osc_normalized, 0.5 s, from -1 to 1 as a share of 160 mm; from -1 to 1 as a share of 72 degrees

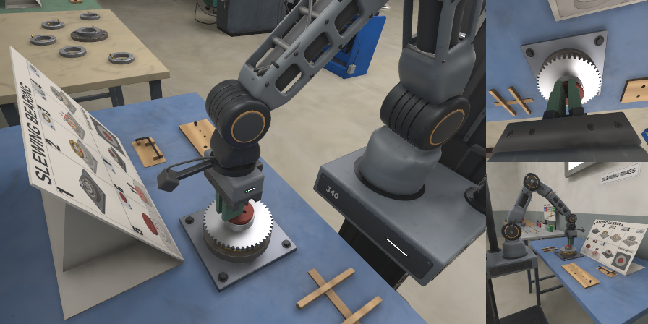R 454 -67 95, 0 0 -100, -1 -100 0, 9. Base. Camera 652 214 482, -47 -61 -63, -83 55 8

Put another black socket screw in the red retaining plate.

[-0.001, 0.001, 0.006, 0.000, 0.000, 0.000, 0.49, 0.000, 0.000, 0.000]
